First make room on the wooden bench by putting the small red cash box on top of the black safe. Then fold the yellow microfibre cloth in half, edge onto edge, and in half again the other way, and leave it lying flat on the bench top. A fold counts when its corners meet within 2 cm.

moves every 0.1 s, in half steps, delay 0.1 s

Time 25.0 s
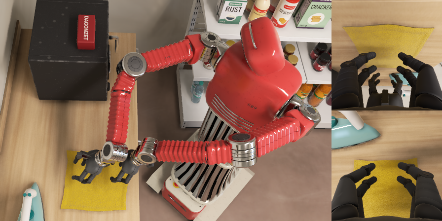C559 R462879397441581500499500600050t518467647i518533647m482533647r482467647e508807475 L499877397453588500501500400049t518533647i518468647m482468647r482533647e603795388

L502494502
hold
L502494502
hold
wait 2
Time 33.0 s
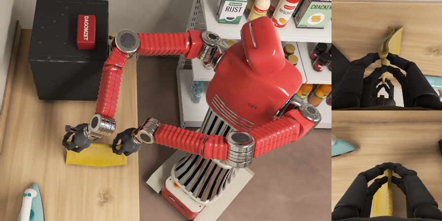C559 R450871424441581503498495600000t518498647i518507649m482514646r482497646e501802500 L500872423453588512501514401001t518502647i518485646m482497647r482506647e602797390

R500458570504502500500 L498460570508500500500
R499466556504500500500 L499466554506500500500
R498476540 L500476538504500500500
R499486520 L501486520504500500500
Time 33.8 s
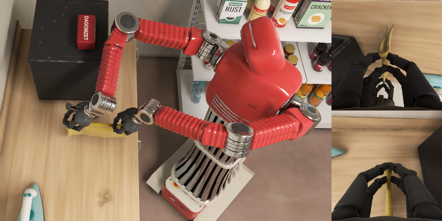C559 R449861441441581506498492600000t518498647i518507649m482514646r482497646e500798517 L499862440453586518501521402001t518502647i518485646m482497647r482506647e600792396

hold
hold
hold
hold
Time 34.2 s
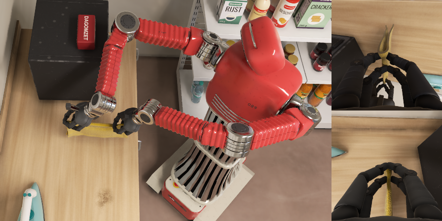C559 R449861441441581506499492600000t518498647i518507649m482514646r482497646e500798516 L499862440453586518501521402001t518502647i518485646m482497647r482506647e600792396

hold
hold
hold
hold
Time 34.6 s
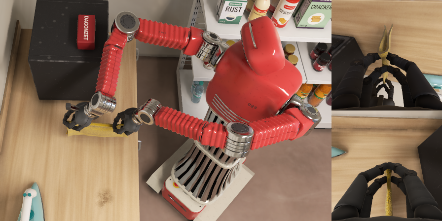C559 R449861441441581506499492600000t518498647i518507649m482514646r482497646e500798516 L499862440453586518501521402001t518502647i518485646m482497647r482506647e600792396

hold
hold
hold
hold
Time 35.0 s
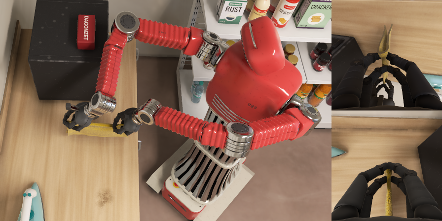C559 R449861441441581506498492600000t518498647i518507649m482514646r482497646e500798516 L499862440453586518501521402001t518502647i518485646m482497647r482506647e600792396

hold
hold
hold
hold
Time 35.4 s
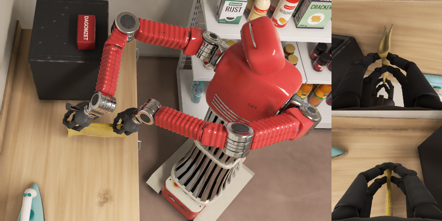C559 R449861441441581506498492600000t518498647i518507649m482514646r482497646e500798516 L499862440453586518501521402001t518502647i518485646m482497647r482506647e600792396

hold
hold
hold
hold
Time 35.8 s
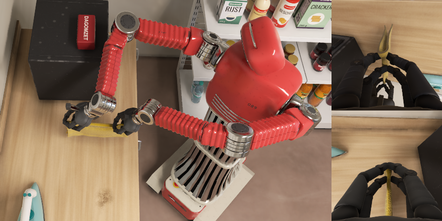C559 R449861441441581506499492600000t518498647i518507649m482514646r482497646e500798516 L499862440453586518501521402001t518502647i518485646m482497647r482506647e600792396

hold
hold
hold
hold
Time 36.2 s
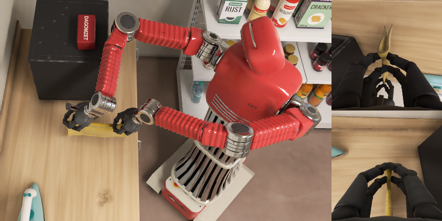C559 R449861441441581506499492600000t518498647i518507649m482514646r482497646e500798516 L499862440453586518501521402001t518502647i518485646m482497647r482506647e600792396

hold
hold
hold
hold
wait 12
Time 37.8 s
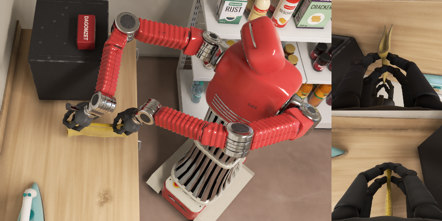C559 R449861441441581506498492600000t518498647i518507649m482514646r482497646e500798516 L499862440453586518501521402001t518502647i518485646m482497647r482506647e600792396

R503506478502500500500 L501506476502500500500
R502516454 L502516452506500500500
R503524436504500500500 L503524434508500500500
R501526434504500500500 L501526432508500500500
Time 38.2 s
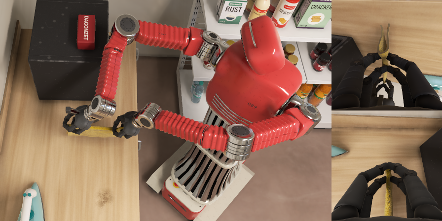C559 R449864434441581507499491600000t518498647i518507649m482514646r482497646e500799507 L499865433453586520501523403001t518502647i518485646m482497647r482506647e602797390

R503526438 L501528438508500500500
R503528440502500500500 L503530440508500500500
R503532438 L503532438508498500500
R503534438504500500500 L501534436508498500500
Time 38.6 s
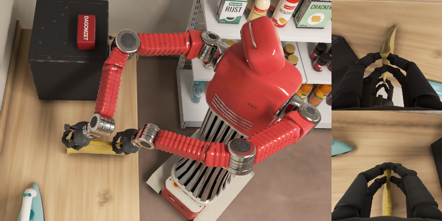C559 R449870422441581509499488599000t518498647i518507649m482514646r482497646e502802495 L499871421453585525501528404001t518502647i518485647m482497647r482506647e604803384

R503536442 L501536440508500500500
R503538444 L503538442506500500500
R503540446502498502500 L503540446506500500500
R503540446 L503540446506500500500
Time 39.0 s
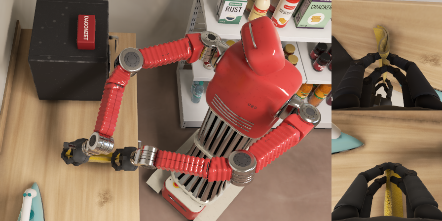C559 R450880408442581511499486599000t518498647i518507649m482514646r482497646e508811475 L499880406453583530501534406001t518502647i518485647m482497647r482506647e607816378

R502538452 L502540452504500500500
R502536458500500500500 L502536458
R502530466 L502532466
R501526472 L502528470
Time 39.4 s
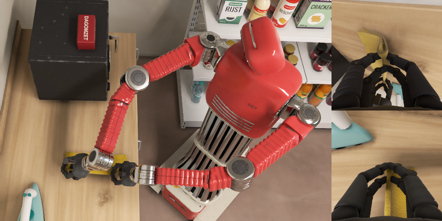C559 R450888398442580511499485599000t518498647i518507649m482514646r482497646e513818466 L500888397453582532501537407001t518502646i518485647m482497647r482506647e608822377

R501514484 L501514484
hold
R500496502500500502500
R502496502
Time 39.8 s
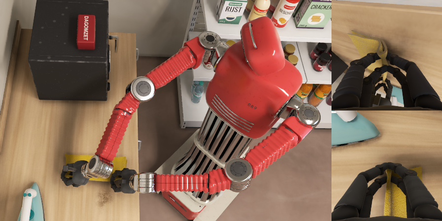C559 R450892394441580511499485599000t518498647i518507649m482514646r482497646e518823459 L500892393453582532501537407001t518502647i518485647m482497647r482506647e608826378

hold
hold
L502496502
hold
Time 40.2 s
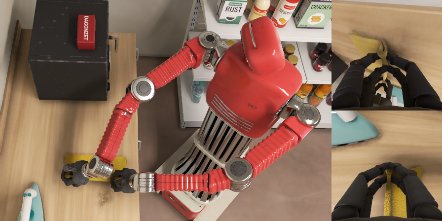C559 R450892394441580512499485599000t518498647i518507649m482514646r482497646e518823460 L500892393453582532501537407001t518502647i518485647m482497647r482506647e608826378

hold
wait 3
Ri500455466 Lt501471480m500542467
Rt500522485i500463474m500467480r500530478 Lt501480486i500534480m500532476r500468477
Rt500499496i500490491m500489494r500504494 Lt501504497i500510495m500503494r500495494
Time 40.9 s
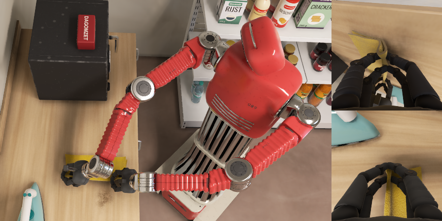C559 R450892394441580512499485599000t518498647i518507649m482514646r482497646e518823460 L500892393453582532501537407001t518502647i518485647m482497647r482506647e608826378

Rt500481499i500516498m500509500r500480500 Lt501526500i500487499m500476499r500521499
Rt500476500i500522499m500515501r500475501 Lt500526500i500480500m500470500r500526500
R500496500m500519502r500474501 Lt500528501i500475502
Rm500511501r500486501 Lt500512500i500487501r500514501
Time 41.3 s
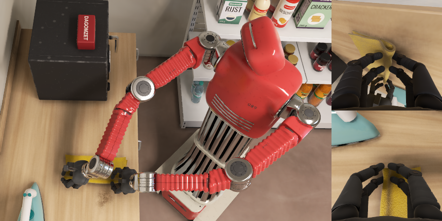C559 R450892394441580512499485599017t518483646i518515646m482519646r482483646e518823460 L500892393453582532501537407028t519522646i518478645m482482646r482519646e608826378

Rm500503500r500496500 Lt500504500i500496500m500495500
Rr500502500 Li500501500
hold
Lt500500501i500501500
R502496502
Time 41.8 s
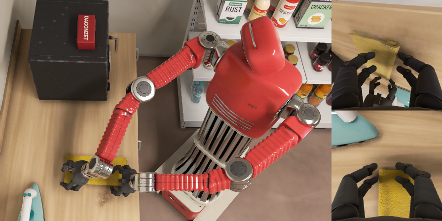C559 R450892394441580512499485599040t518472647i518528647m482529647r482472646e518823459 L500892393453582532501537407050t518533646i518466647m482467647r482533647e608826378

hold
L500496502
R502494500
R502480494 L500490498
R505460486 L502482494
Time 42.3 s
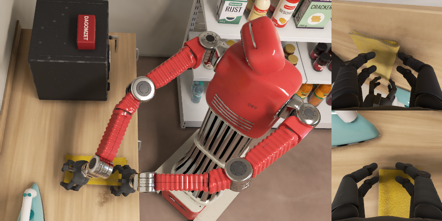C559 R450890394441580512499485599040t518472647i518528647m482529647r482472646e518822459 L499892393453582532501537407051t518533647i518467647m482467647r482533647e608825378

R510452491502494498500 L503474490
R516458501502488494500 L502474492
R519470515505478490500 L504476492
R523480521507472488500 L506478492
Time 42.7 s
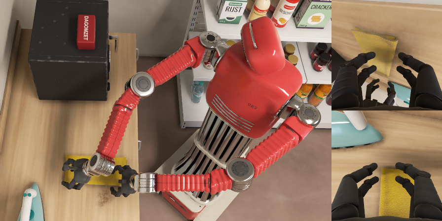C559 R452883393443581509492484598040t518472647i518528647m482528647r482472646e517818461 L500888391452582532501537407051t518533647i518467647m482467647r482533647e608824377

R529484527509468486500 L511476489
R532486532509466484500e465468558 L515474489
R530486534509466484500e471468559 L522476491
R530488534509466484500 L531476488
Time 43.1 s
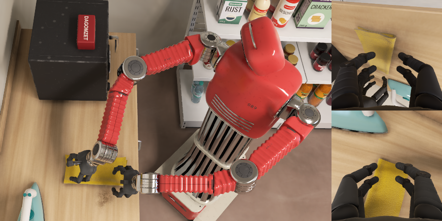C559 R459880399451587500464479591040t518472647i518528647m482528647r482472646e507809476 L503883388453582532501537407051t518533647i518467647m482467647r482533647e612820372

R530486532509466486500 L537474486
R532488532509466486500 L543478486
R530486532509468484500 L543478486
R530488532509468484500 L543478486
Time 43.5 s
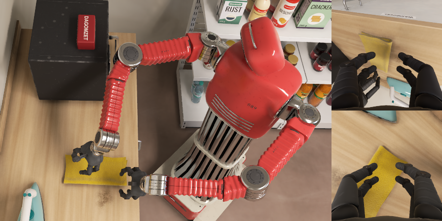C559 R466878405461592495440479577040t518472647i518528647m482528647r482472646e503805487 L511878385452582532502537407051t518533647i518467647m482467647r482533647e620815365

R530488532509466484500 L543478486
R532488532509466484500 L543478486
R532486532509468486500 L543478486
R530488532509466486500 L545476486
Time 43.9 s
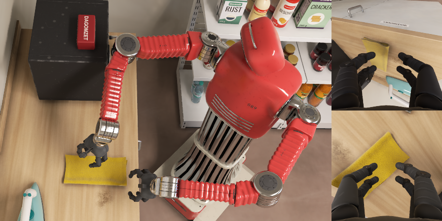C559 R472877411471595493423481561040t518472647i518528647m482528647r482472646e501804494 L519875382452582532501537407051t518533647i518467647m482467647r482533647e627812360

R530488532509466484500 L545478488
R530488532509466484500 L543478486
R531486530509468486500 L541478486
R530488532509468486500 L541480488e537482486
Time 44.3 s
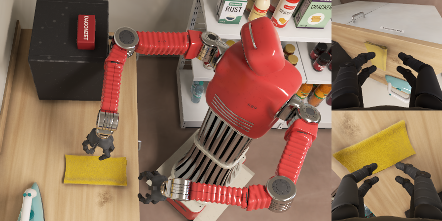C559 R479874418484599493407488535040t518472647i518528647m482528647r482472646e500804503 L529870378452582532501537407051t518533647i518467646m482467647r482533647e638808354

R531488530509468486500 L537482490
R530488532509466484500 L533482490
R529488527509470486500 L526484491
R525492525509476488500 L522486493
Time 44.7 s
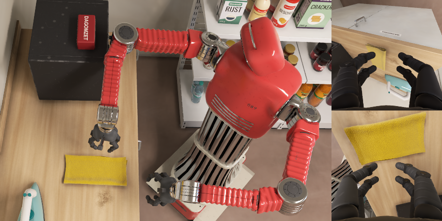C559 R486873425496600497401496511040t518472647i518528647m482528647r482472646e499804507 L536867376452582532501537407051t518533647i518467646m482467647r482533647e645805351

R517494517506482492500 L518490497
R509494510502488494500e500496500 L512492497
R506496506e500496500 L508494498
Re500498500
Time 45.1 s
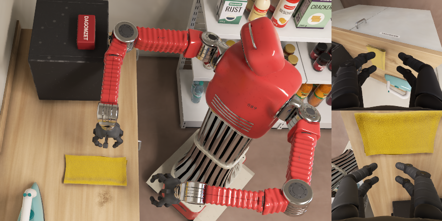C559 R489872427500600500400500502040t518472647i518528647m482528647r482472646e499803508 L539865375452582532501537407051t518533647i518467646m482467647r482533647e648804351

R502498502
hold
R502498500
R511510489
R524528471
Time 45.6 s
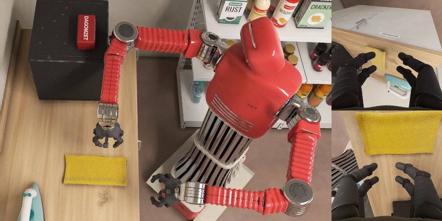C559 R489872427500600500400500502040t518472647i518528647m482528647r482472646e499803508 L539866375453582532501537407051t518533647i518467646m482467647r482533647e648804351

R536544454502498502500
R543554444
R545558444500498500500
R539552450
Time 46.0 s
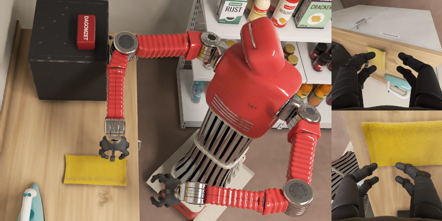C559 R497884415500600501400500501040t518472647i518528647m482528647r482472646e501808495 L539866375453582532501537407051t518533647i518467646m482467647r482533647e648804351

R528544465
R517540481
R508536492e503514488
R504530498e502508492
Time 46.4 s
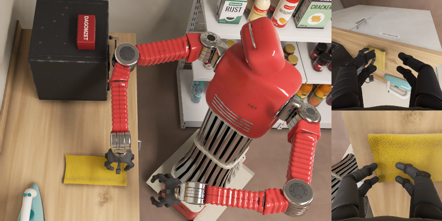C559 R501893410500600501400500500040t518472647i518528647m482528647r482472646e502812489 L539866375452582532501537407051t518533647i518467646m482467647r482533647e648804351

R502518500
L500494502500500500500
hold
L500498500
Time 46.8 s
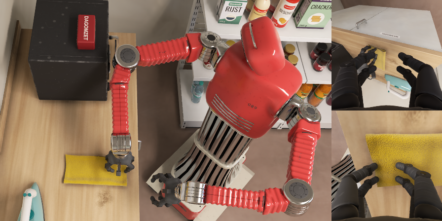C559 R502896410500600500400500501039t518472647i518528647m482528646r482472646e502813488 L539866375453582532501537407051t518533647i518467646m482467647r482533647e648804351

Rt500501500i500499500m500499500
Rt500505500i500496500m500496500r500504500
Ri500495500m500495500
Rt500505500r500504500
Rt500505500i500495500m500495500r500504500
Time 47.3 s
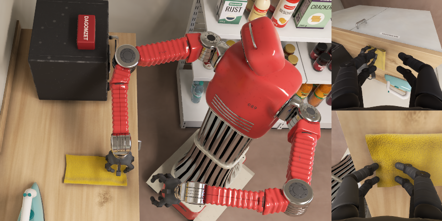C559 R502896409500600500400500500034t518476647i518526647m482526646r482474646e502813488 L539866375453582532501537407051t518533647i518467646m482467647r482533647e648804351

Rt500505500i500495500m500495500r500504500
Rt500505500i500495500r500504500
Rt500505500i500495500m500495500r500504500
Rt500505500i500495500m500495500r500504500
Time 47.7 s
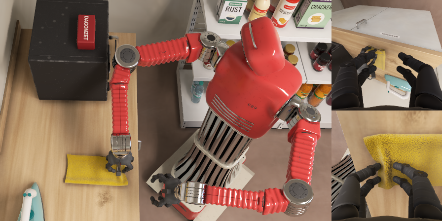C559 R502896409500600500400500500023t518482647i518521647m482521646r482479646e502813488 L539866375453582532501537407051t518533647i518467646m482467647r482533647e648804351

Rt500505500i500495500r500504500
Rt500505500i500495500m500495500r500504501
Rt500505500i500495500m500495500r500504501
Rt500505500i500495500r500504500
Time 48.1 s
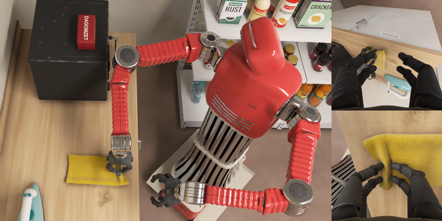C559 R502896409500600500400500500014t518487647i518517647m482517646r482483646e502813488 L539866375453582532501537407051t518533647i518467646m482467647r482533647e648804351

Rt500506500i500494500m500495500r500505500
Rt500506500i500494500m500495500r500505500
Rt500506499i500493499m500494500r500505500
Rt500502499i500497499m500494500r500506500
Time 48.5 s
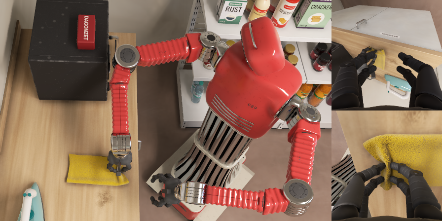C559 R502896409500600500400500500008t518491648i518515648m482514648r482487647e502813488 L539866375453582532501537407051t518533647i518467646m482467647r482533647e648804351

Rm500493499r500506499
Rm500494498r500507499
Rm500496499r500505499
Rt500512495i500483493m500482492r500516493
Rt500522488i500468483m500467482r500531482
Rt500531480i500457470m500456468r500542469
Ri500458471m500457469r500541470
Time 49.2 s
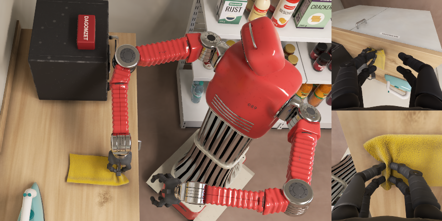C559 R502896409500600500400500500003t518494646i518513646m482510647r482491646e502813488 L539866375453582532501537407051t518533647i518467646m482467647r482533647e648804351

Rm500458470r500540471
hold
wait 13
R496488504
R490468503
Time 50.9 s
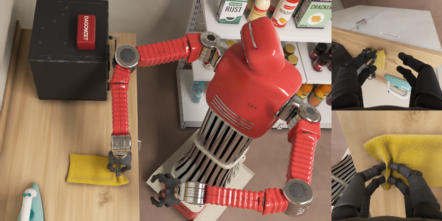C559 R502896409500600500400500500003t518494646i518513646m482510647r482491646e502813488 L539866375453582532501537407051t518533647i518467646m482467647r482533647e648804351

R482452503500500502500
R476444503
R466440502500500504500
R452436504500500508500
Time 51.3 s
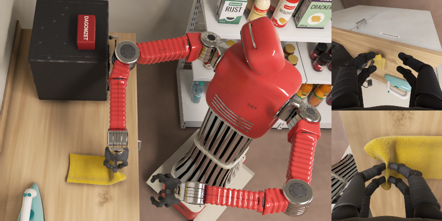C559 R497886410499600500400499500003t518494646i518512646m482510647r482491646e502810490 L539866375453582532501537407051t518533647i518467646m482467647r482533647e648804351

R438444505501500512500
R430462504501500514500
R426490504501498514500
R430518504499498516500
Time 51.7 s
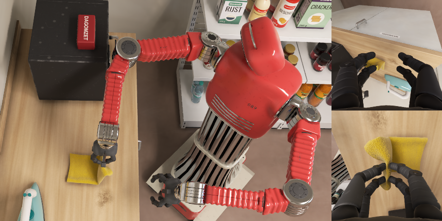C559 R481877410489599501401489500003t518494646i518513646m482510647r482491646e502806490 L539866375453582532501537407051t518533647i518467646m482467647r482533647e648804351

R444528505499500514500
R458526506499500512500t500528482i500459472
R478514503
Rr500539472
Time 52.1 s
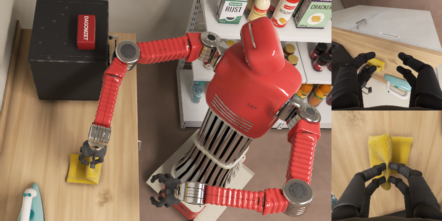C559 R471883411482598500402482500003t518494646i518513646m482510647r482492646e502808489 L539866375453582532501537407051t518533647i518467646m482467647r482533647e648804351

R500498502
hold
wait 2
R494508504500500502500
R488518507500500504500
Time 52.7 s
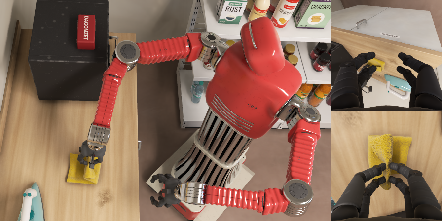C559 R471883411481598500402481500003t518494646i518513646m482510647r482492646e502809489 L539866375453582532501537407051t518533647i518467646m482467647r482533647e648804351

R484522509
R486518507500500502500
R492510506500500502500
hold
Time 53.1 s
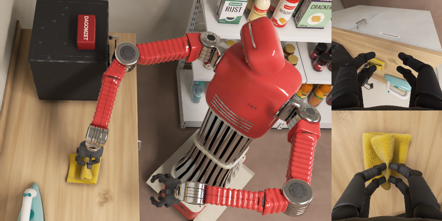C559 R467888413480598500402480500003t518494646i518513646m482510647r482492646e502811489 L539866375453582532501537407051t518533647i518467647m482467647r482533647e648804351

hold
hold
R498496496
R495496490
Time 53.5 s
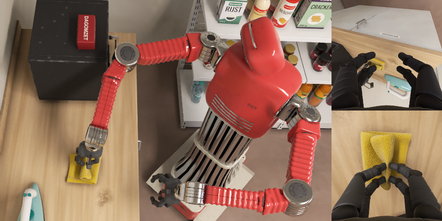C559 R467888413479598500402479500003t518494646i518513646m482510647r482492646e502811489 L539866375453582532501537407051t518533647i518467646m482467647r482533647e648804351

hold
R498496498
hold
hold
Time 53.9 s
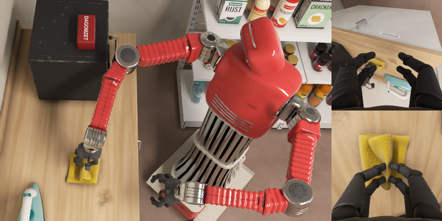C559 R466888411479598501402479500003t518494646i518513646m482510647r482492646e502812487 L539866375453582532501537407051t518533647i518467646m482467647r482533647e648804351

R504496500
R506498500
hold
hold
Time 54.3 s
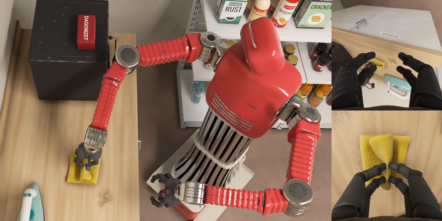C559 R466888411479598500402479500003t518494646i518513646m482510647r482492646e502812487 L539866375453582532501537407051t518533647i518467647m482467647r482533647e648804351

hold
Rt500524485i500463477m500463475r500535477
Rt500506495i500483491m500483490r500514491
Rt500484500i500508499m500510499r500488500
Rt500476501i500518500m500520500r500478501
Rt500475501i500522501m500523500r500476501
Rt500485500i500516501m500517500
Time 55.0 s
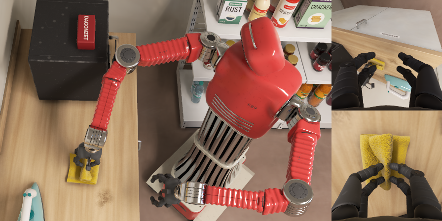C559 R466888411479598500402479500030t518476646i518522646m482522646r482479646e502812488 L539866375453582532501537407051t518533647i518467646m482467647r482533647e648804351

Rt500496500i500506500m500506500r500494500
Rt500502500m500499500
Ri500499500m500498500
Ri500499500r500501500
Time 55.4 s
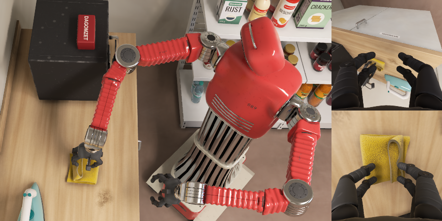C559 R466888411479598500402479500048t518468646i518532646m482532646r482468646e502812488 L539866375453582532501537407051t518533647i518467646m482467647r482533647e648804351

hold
hold
hold
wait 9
R478496501
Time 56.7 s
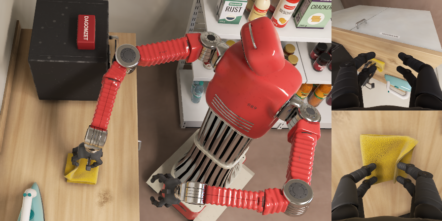C559 R466888411479598500402479500046t518469646i518531646m482531646r482468646e502812488 L539866375453582532501537407051t518533647i518467646m482467647r482533647e648804351

R456496502
R442496503
R440496503
R442496503
